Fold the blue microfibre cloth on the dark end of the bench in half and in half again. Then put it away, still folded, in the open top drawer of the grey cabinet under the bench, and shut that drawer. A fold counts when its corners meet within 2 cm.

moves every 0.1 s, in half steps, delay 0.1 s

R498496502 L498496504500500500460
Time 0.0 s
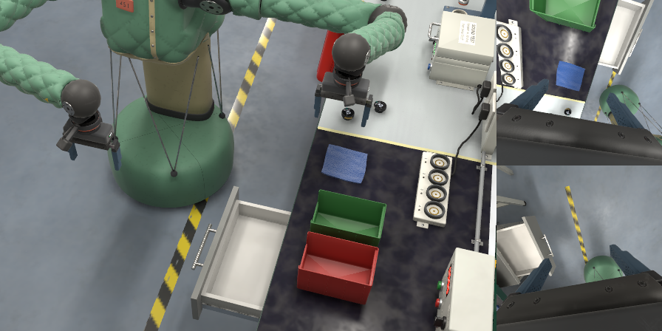C549 R411814526500600500404500527110e315774608 L566798551500600500404500527110e610798656

L500498504500496500460
L502502504500492500460
R500498504 L504508504500484500460
L504514504500476500460
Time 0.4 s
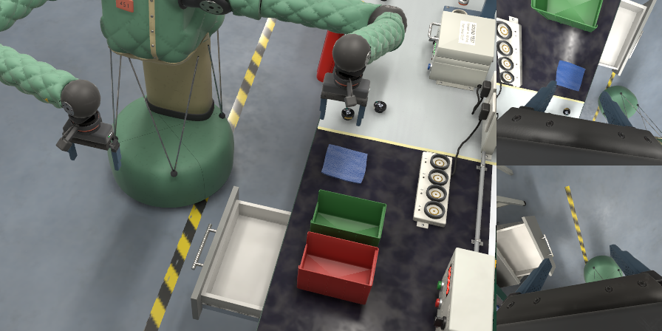C549 R411814526500600500404500527110e315774608 L567800551500600500402500521064e610799657

L506518504500470500464
R498496502 L506522506500466500500
L508524506498464500500
L508524506498464500500
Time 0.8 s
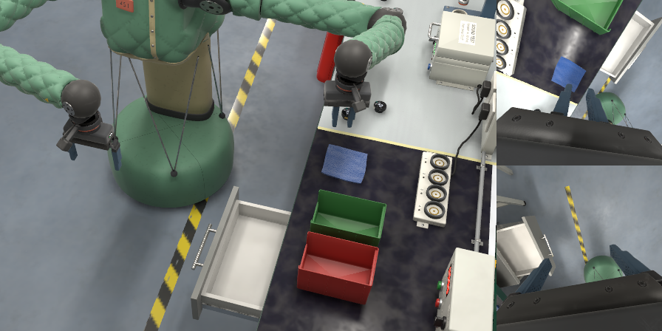C549 R411814526500600500404500527110e315774608 L568805552500600500400500497028e611803658

L508524506500462500500
L508522506500464500500
L508522506500464500500
L508522506500464500500
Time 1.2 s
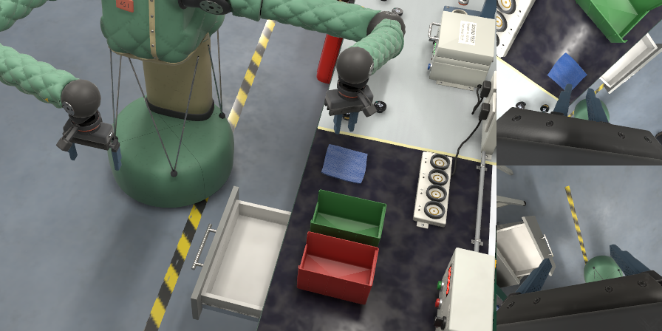C549 R411814526500600500404500527110e315774608 L571811553500600500405500470028e611807660

L508522504500462500500
L508524504500462500500
L506522506500464500500
L506520506500464500500e502502506
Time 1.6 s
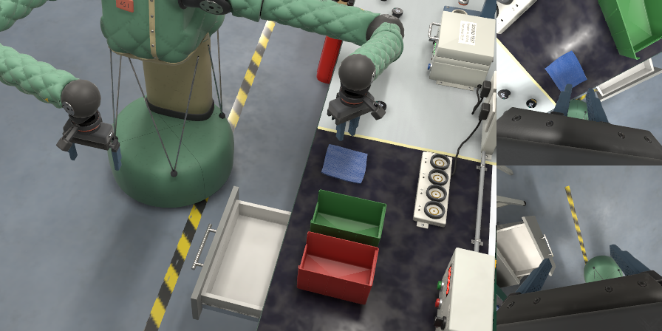C549 R411814526500600500404500527110e315774608 L572816553500600500416500445028e611811662

L506520506500464498500
L506522506500464498500
L506520504498462500500
L508520504498462500500
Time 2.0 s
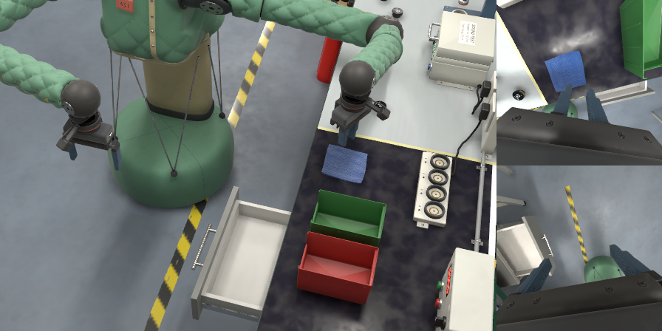C549 R411814526500600500404500527110e315774608 L574821554500600500434500425028e612814664

L506520504500464500500
L506518506500464500500
L506522506500466500500
L508530506500470500500
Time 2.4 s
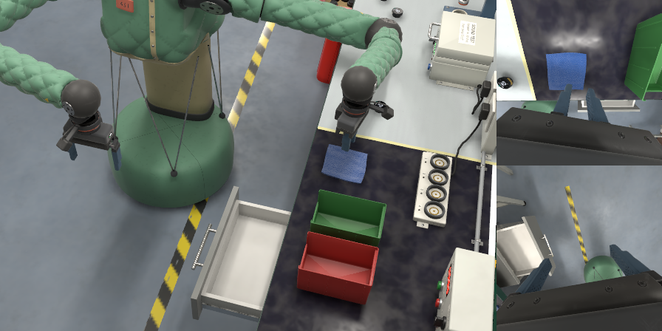C549 R411814526500600500404500527110e315774608 L576827554500600500456500410028e612818666

L514550506500478500500e502514516
L520572509
L518574509
L512560508
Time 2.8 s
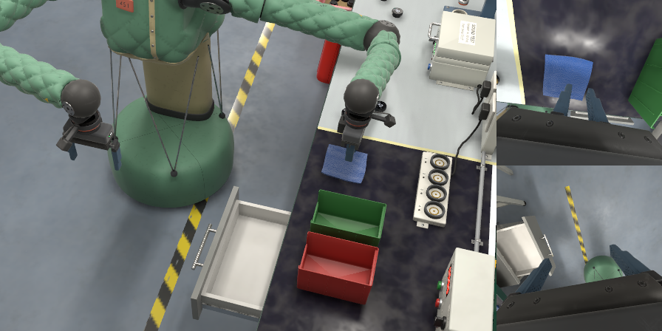C549 R411814526500600500404500527110e315774608 L579840556500600500466500406028e612824671

L506536506
hold
hold
hold
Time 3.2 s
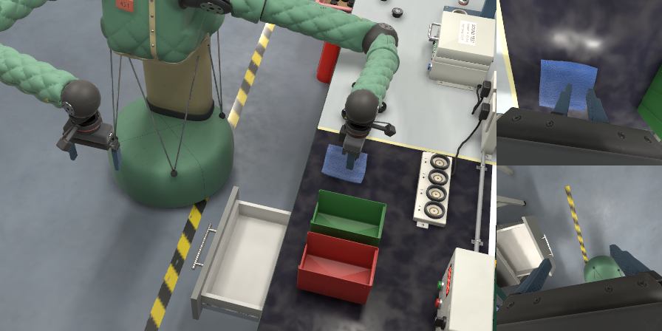C549 R411814526500600500404500527110e315774608 L580845556500600500465500406028e612827673

L500496502
L500496502
L500494504
L498492504
hold
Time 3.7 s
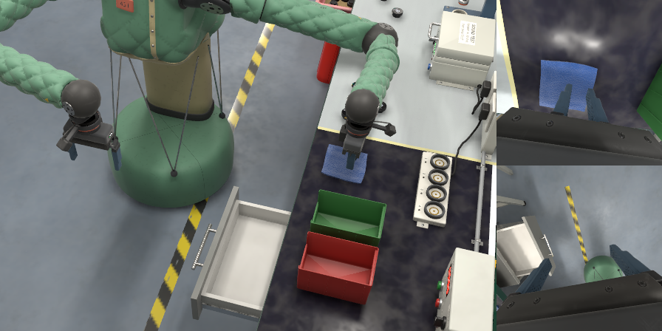C549 R411814526500600500404500527110e315774608 L580845556500600500465500406028e612827673

hold
hold
L492504500
L478520495500502500500
L472528493500504500500
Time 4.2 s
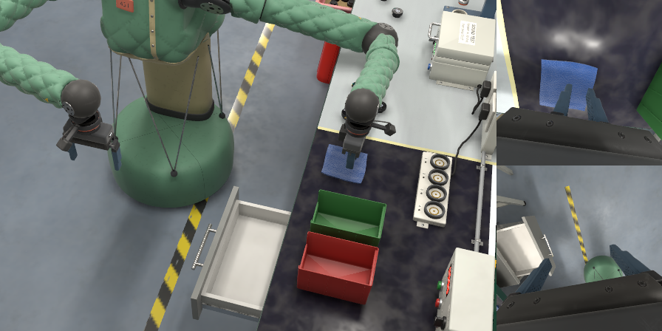C549 R411814526500600500404500527110e315774608 L579846556500600500465500406028e611826672

L476530495
L486524498
L494518500
L498510502
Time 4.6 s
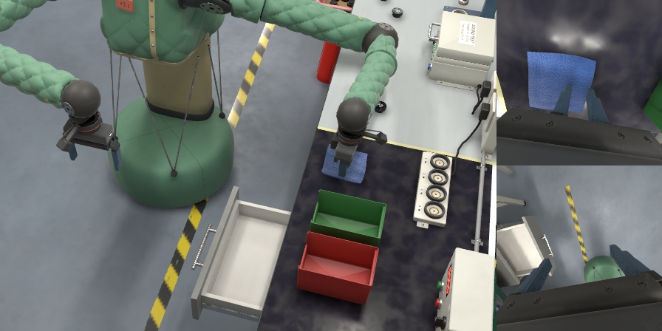C549 R411814526500600500404500527110e315774608 L575853555500600500464500407028e611826672

L498506502
L498504502
L500502502
hold
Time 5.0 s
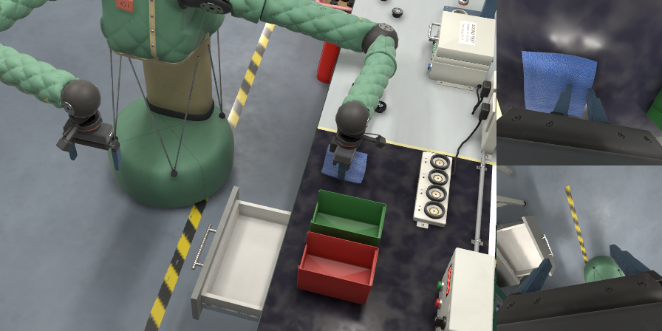C549 R411814526500600500404500527110e315774608 L575855554500600500464500407028e611827672

hold
hold
L498500504
L498502504
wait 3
L500502502500502500497
hold
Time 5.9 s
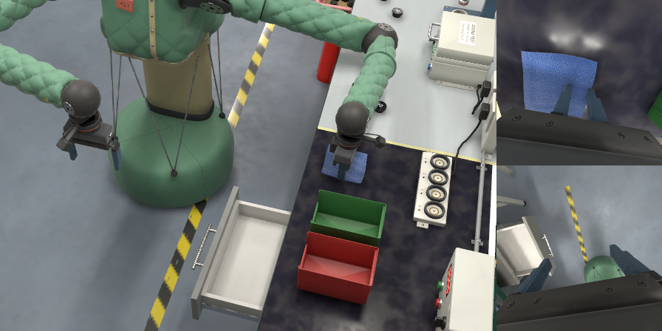C549 R411814526500600500404500527110e315774608 L575855554500600500463500407028e611827672

L498502502500500500500
L498502504500500500497
hold
L500502504500500500497
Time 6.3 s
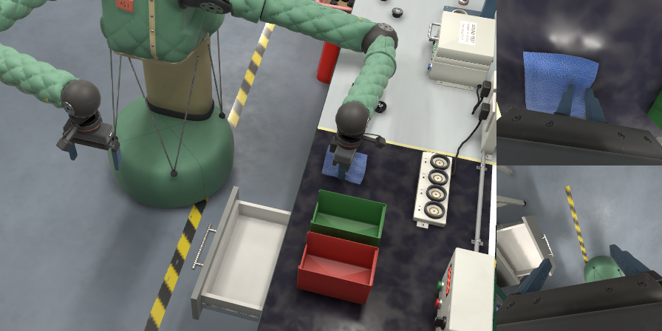C549 R411814526500600500404500527110e315774608 L575855554500600500463500407022e611827673

hold
L500502502500500500497
hold
L498500502500500500497
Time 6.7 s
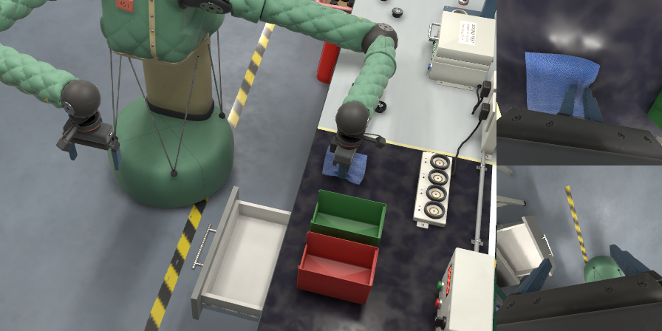C549 R411814526500600500404500527110e315774608 L575855554500600500463500407016e611827673

hold
L498502504500500500497
hold
L498502504500500500497
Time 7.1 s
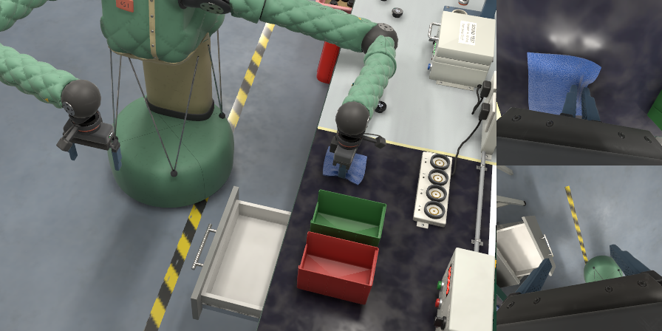C549 R411814526500600500404500527110e315774608 L575855554500600500463500407010e611827673

hold
L500502502500500500497
hold
hold
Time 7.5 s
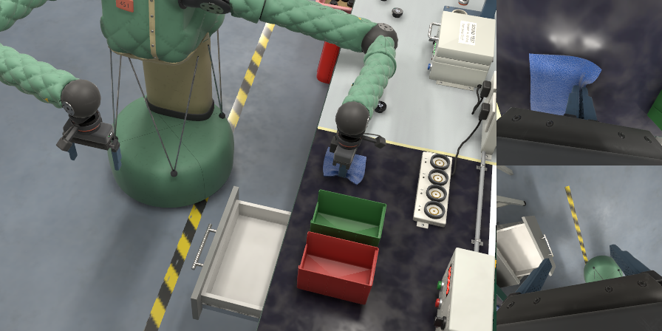C549 R411814526500600500404500527110e315774608 L575855554500600500463500407004e611827673

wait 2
L498502504500500500507
L500486504
L500468508
L502454512502500502500
L503450518
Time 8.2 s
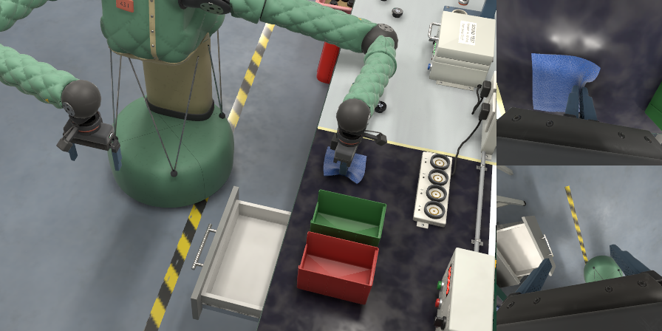C549 R411814526500600500404500527110e315774608 L575850555500600500463500407004e611827672

L505458522500500500500
L505470528e502498508
L507482530e506490516
L507494530e507486522
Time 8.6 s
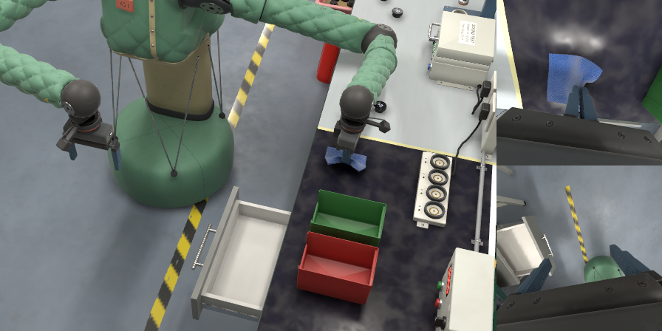C549 R411814526500600500404500527110e315774608 L577844560500600500463500407004e612829675

L507506528e507486524
L507518526e505492526
L505530522e501504520
L502536516e500508514
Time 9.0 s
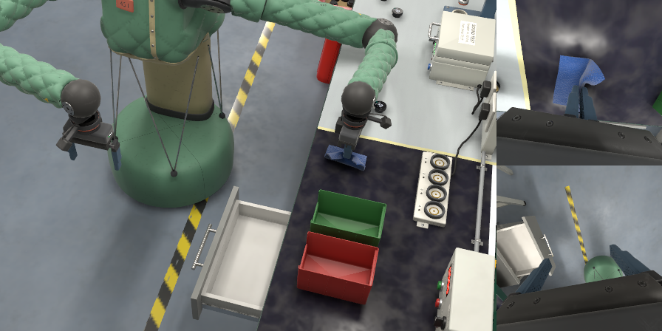C549 R411814526500600500404500527110e315774608 L579848565500600500463500407004e612829682

L500532510
hold
L500500502
hold
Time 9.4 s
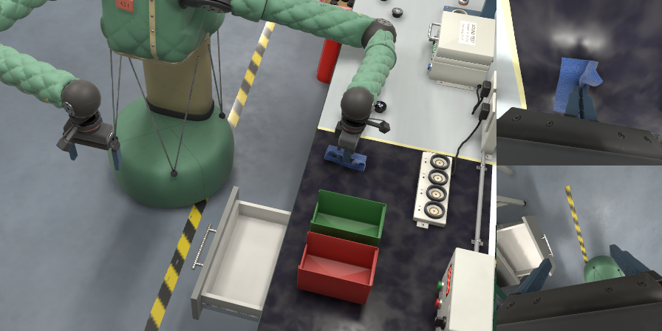C549 R411814526500600500404500527110e315774608 L579853566500600500463500407004e612830684

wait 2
L500498504500500500526
L500496508
L502496514
L505494520
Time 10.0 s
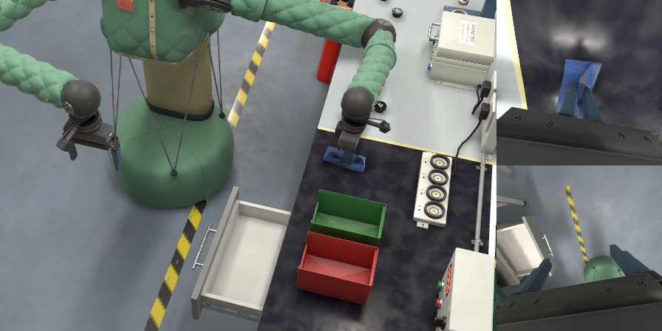C549 R411814526500600500404500527110e315774608 L579853567500600500463500407030e612832685

L505492524
L505488524
L503482522e502494506
L503478520e506484510
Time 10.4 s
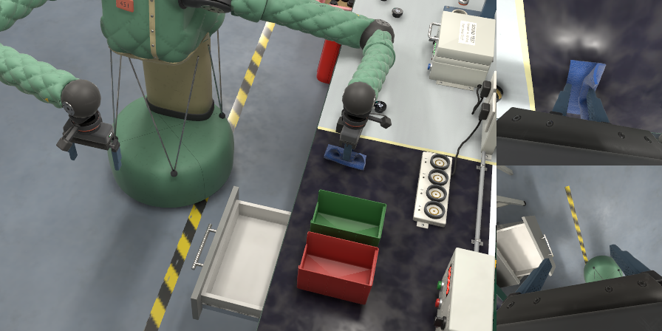C549 R411814526500600500404500527110e315774608 L581851572500600500463500407030e612834688

L504474514e506476500
L502474508500502500500e506476496
L498480504500516500500e504480492
L498490502500530500500e502486490
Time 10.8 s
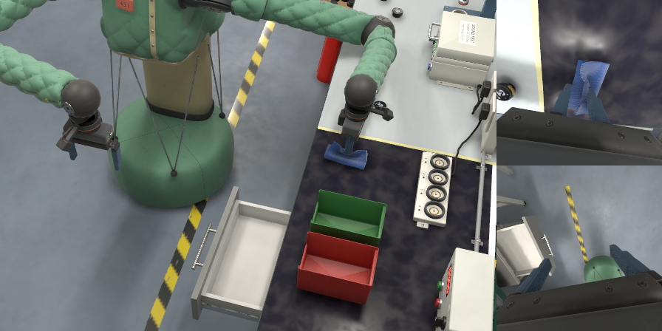C549 R411814526500600500404500527110e315774608 L581847574500600500462500408030e613831689

L498494500500536500500e502488492
L498496500500538500500
L498494500500540500500
L498494500500540500500
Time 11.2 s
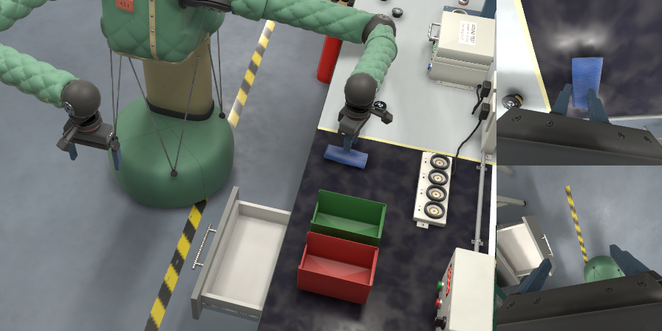C549 R411814526500600500404500527110e315774608 L581846573500600500439500421030e613830689

L498496500500538500500
L498496500500538500500
L498494500498538500500
L496494500498540500500e502484490
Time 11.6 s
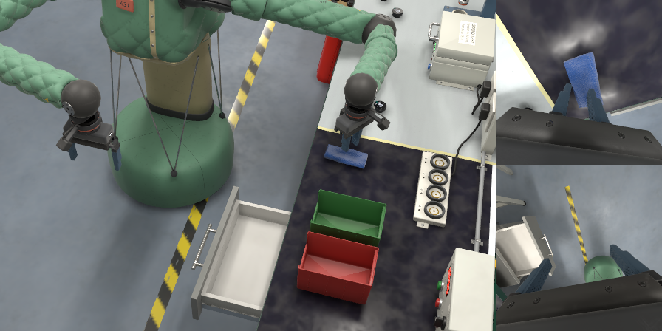C549 R411814526500600500404500527110e315774608 L581846573500600501419500441030e613830689

L496496500500540500500
L498496500500540500500
L498494500500538500500
L498494500500538500500
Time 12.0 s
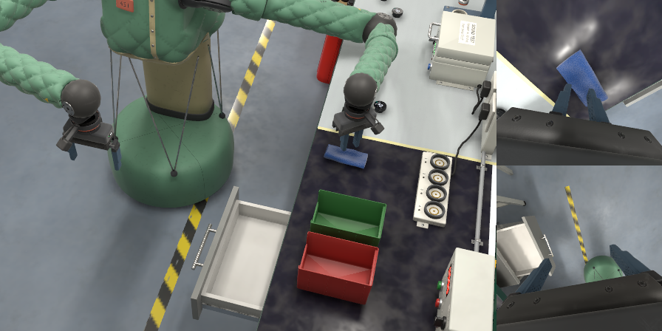C549 R411814526500600500404500527110e315774608 L581846572499600500405500468030e613829688

L498494500500538500500
L498496500500538500500
L498496500500538500500e502484490
L498494500498538500500
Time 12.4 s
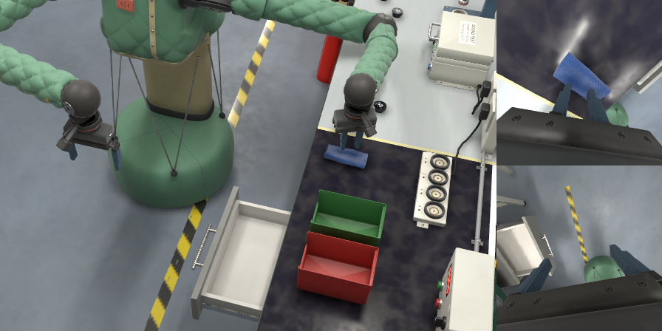C549 R411814526500600500404500527110e315774608 L580846572499600501400499495030e613828688

L496494500498540500500
L496496500500538500500
L498496500500532500500
L498496500500522500500
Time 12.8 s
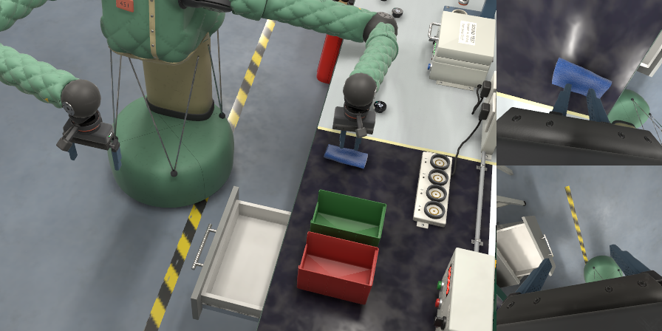C549 R411814526500600500404500527110e315774608 L580845571500600500403499523030e613827687

L498496502500512500500
hold
hold
hold
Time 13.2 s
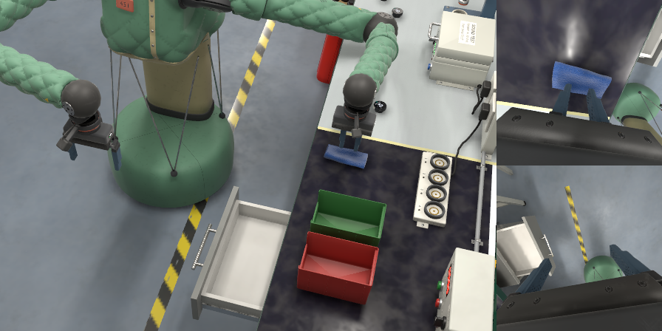C549 R411814526500600500404500527110e315774608 L580845571499600500405499531030e613827687

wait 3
L498496502
hold
hold
L500502508500502498520
L500516514498506498500
L499524518
L500524514500504500500
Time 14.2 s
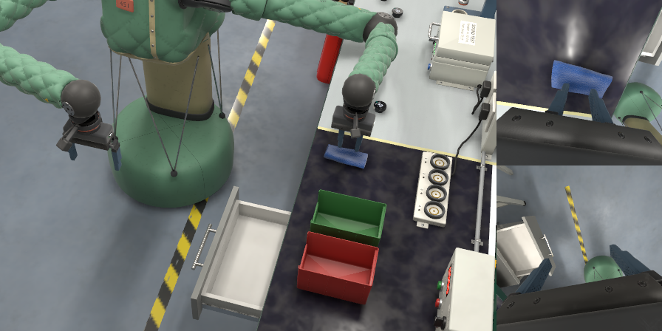C549 R411814526500600500404500527110e315774608 L580848573500600500406500533050e613829690

L500520508
L500516504
L498508502
L498504502
